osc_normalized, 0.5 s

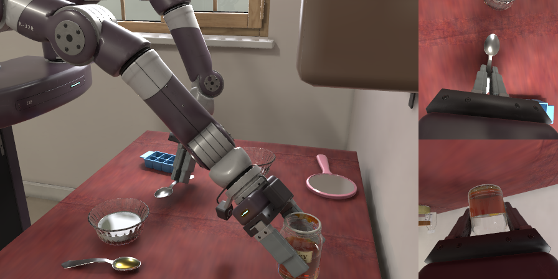R 744 -244 62, 75 -24 -62, 29 96 -2, 70. L 455 -7 37, -15 -47 -87, -96 29 1, 12. Camera 730 -759 448, -25 90 -37, 96 27 0

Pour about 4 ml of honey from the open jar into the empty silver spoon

[-0.624, 0.096, 0.239, -0.400, 0.139, 0.334, -0.27, 0.125, -0.280, 0.288, -0.015, -0.006, 0.285, 1.00]
